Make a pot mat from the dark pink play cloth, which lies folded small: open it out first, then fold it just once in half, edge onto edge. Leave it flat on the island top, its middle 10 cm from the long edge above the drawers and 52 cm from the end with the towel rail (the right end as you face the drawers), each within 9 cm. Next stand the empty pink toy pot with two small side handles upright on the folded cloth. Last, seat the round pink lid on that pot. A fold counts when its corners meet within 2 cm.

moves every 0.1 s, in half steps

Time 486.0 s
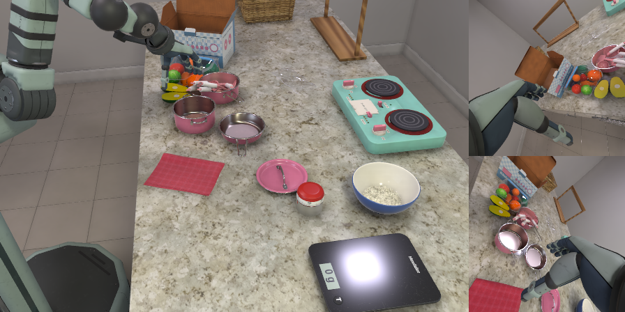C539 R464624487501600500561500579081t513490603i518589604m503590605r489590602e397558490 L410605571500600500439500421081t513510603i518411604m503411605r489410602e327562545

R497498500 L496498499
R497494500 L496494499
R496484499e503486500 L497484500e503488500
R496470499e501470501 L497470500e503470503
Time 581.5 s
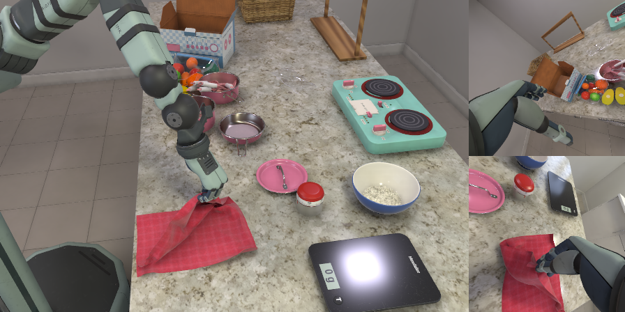C539 R484657420477594525572533439000t512533606i518541605m504540607r489539602e438556458 L410573571500600500439500421081t513510603i518411604m503411605r489410602e327531545

R538512456513532510500
R537516457514530508500
R535524456513530507500
R535532459511530506500
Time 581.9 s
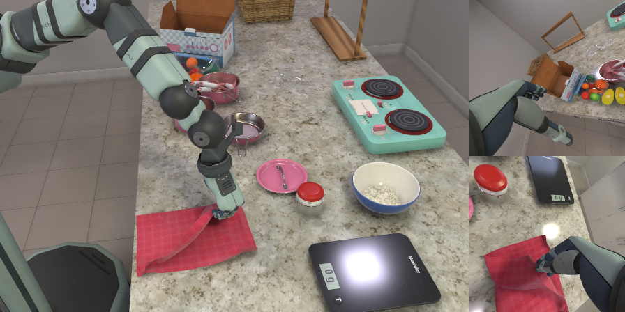C539 R493661411478589539554544428000t512533606i518541605m504540607r489539602e440567445 L410573571500600500439500421081t513510603i518411604m503411605r489410602e327531545

R534546460510528504500
R534556463508526503500
R524552470504522501500
R514538480503516500500
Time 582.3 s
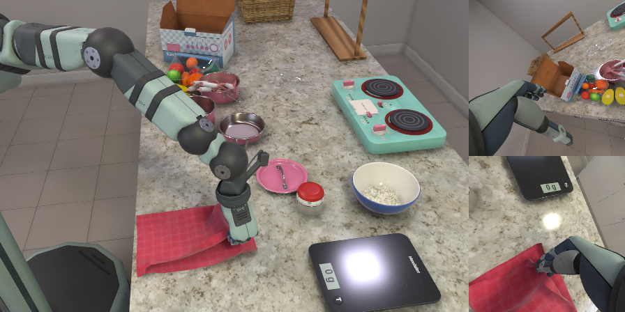C539 R500670405482586547540551423000t512533606i518541605m504540607r489539602e440585435 L410573571500600500439500421081t513510603i518411604m503411605r489410602e327531545

R510532487501510499500
R507526490501508499500
R504520493500506497500
R501512493500506497500
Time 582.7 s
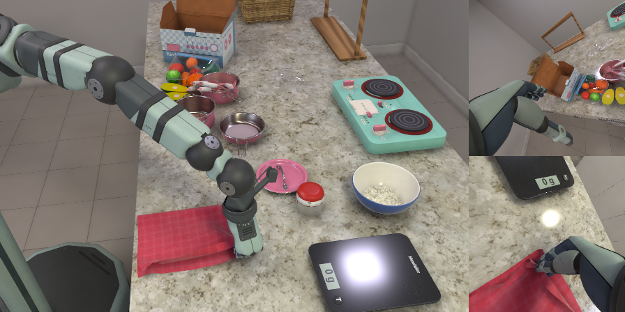C539 R503678402486586550533552421000t512533606i518541605m504540607r489539602e440596432 L410573571500600500439500421081t513510603i518411604m503411605r489410602e327531545

R499506493
R494500494500504500500
hold
R494496503
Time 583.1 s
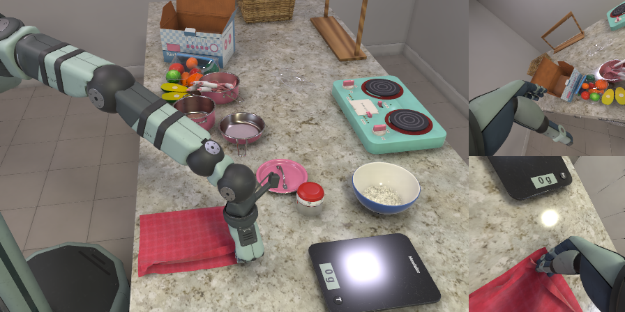C539 R504680400488586550531551420000t512533606i518541605m504540607r489539602e439600432 L410573571500600500439500421081t513510603i518411604m503411605r489410602e327531545

hold
hold
hold
hold
hold
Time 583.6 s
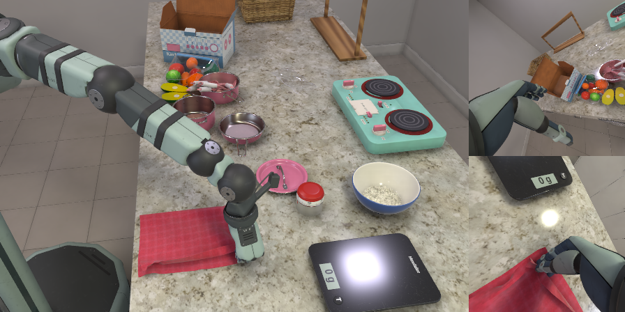C539 R504680401488586550531551420000t512533606i518541605m504540607r489539602e439600432 L410573571500600500439500421081t513510603i518411604m503411605r489410602e327531545

R493496504497498500500t501515495i499494497m500497497r500502500
R494496503493498501500t501503498i500504500m499506499r499510501
R494494503487496501500t500491499i500513501m499514499r499513501
R494492500483496500500t500487499i500515501m500513500r500513500
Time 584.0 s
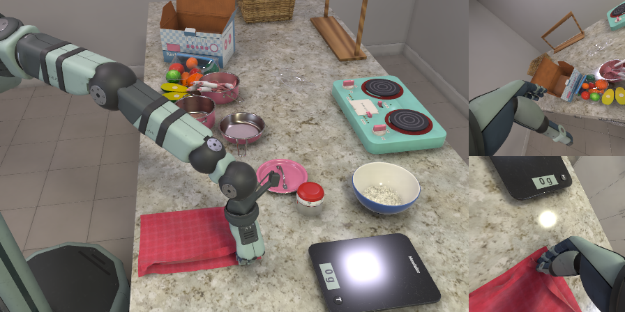C539 R504680400486588546532548418000t512533605i518546606m503546605r488546603e440598433 L410573571500600500439500421081t513510603i518411604m503411605r489410602e327531545

R496492496477496497500t500486499i500514500m500513500
R496494487473498496500t500492499i500507499m500507500r501508499
R497498483470500493500
R497500480469500489500m500501500
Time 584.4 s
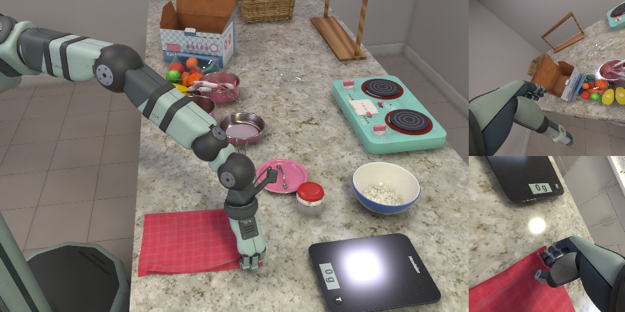C539 R505679398489595529535531412025t513521604i518558605m503558606r489557602e443592439 L410573571500600500439500421081t513510603i518411604m503411605r489410602e327531545

R497498480467500487500
R497496483467500487500
R499496484466500489500i500499500
R499494484467500487500
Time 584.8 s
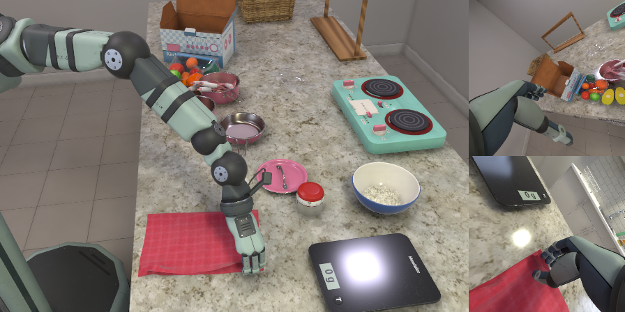C539 R505679394497599509537510408025t513521604i518558605m503558605r489558602e446589445 L410573571500600500439500421081t513510603i518411604m503411605r489410602e327531545

R499480484473500490500
R496466487479500493500
R486452494490498496500
R469446503499496499500
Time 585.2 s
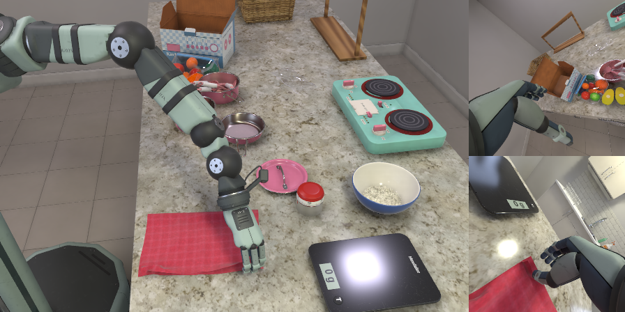C539 R505674390503600491537491408025t513521604i518557605m503558605r489558602e447585450 L410573571500600500439500421081t513510603i518411604m503411605r489410602e327531545

R442452510504494501500
R418464517507492504500
R405474522510490504500
R405480522510490504500
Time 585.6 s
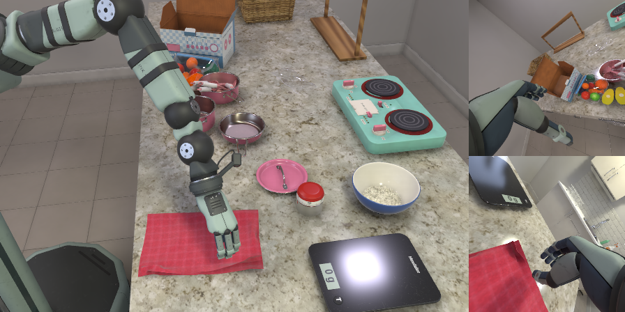C539 R491666393502600496543495410025t513521604i518557605m503558605r489558602e443569453 L410573571500600500439500421081t513510603i518411604m503411605r489410602e327531545

R425486516510492504500
R449490512507494504500
R475496506
R490498501
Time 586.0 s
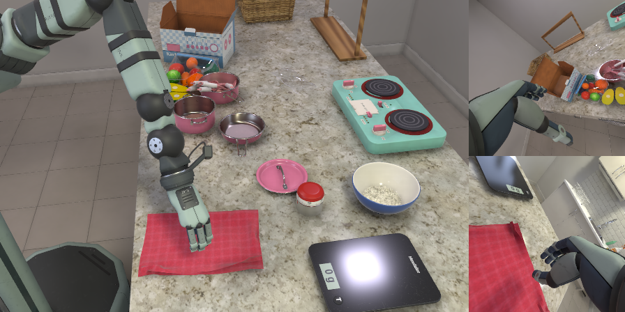C539 R479664395500600500547500412025t513521604i518557605m503558605r489558602e441562454 L410573571500600500439500421081t513510603i518411604m503411605r489410602e327531545

hold
hold
R507500501499504499500t500501500m500498499r500499500
R520502503499510499500t500504500i500496500m500496499r500496500
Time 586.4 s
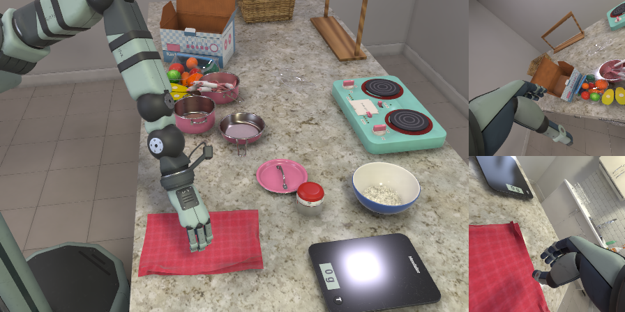C539 R480664395500600500547500411025t513521604i518557605m503558605r489558602e441562455 L410573571500600500439500421081t513510603i518411604m503411605r489410602e327531545

R540506505499520499500m500496500
R559510505497528500500t500500501i500501500m500501500
R575516507496532499500t500504499i500499500m500499500
R581518510496534499500t500500501m500499500
